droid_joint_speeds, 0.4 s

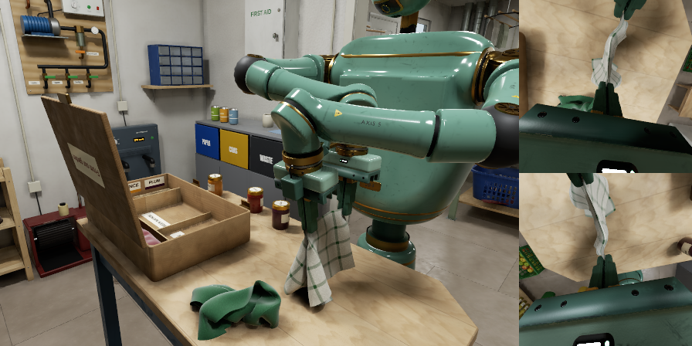R joints 95 3 -102 102 115 -94 128, 354 56 161, 3 0 -100, 0 -100 0, 2. L joints 79 15 -77 78 128 -126 -74, 472 56 162, -21 0 -98, 1 100 0, 2. Torso joints 389. Base. Camera 928 405 438, -65 -70 -30, -73 68 1

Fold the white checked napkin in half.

[0.00, 0.00, 0.00, 0.00, 0.00, 0.00, 0.00, 0.99, 0.00, 0.00, 0.00, 0.00, 0.00, 0.00, 0.00, 1.00, 0.000, 0.000, 0.000, 0.000]
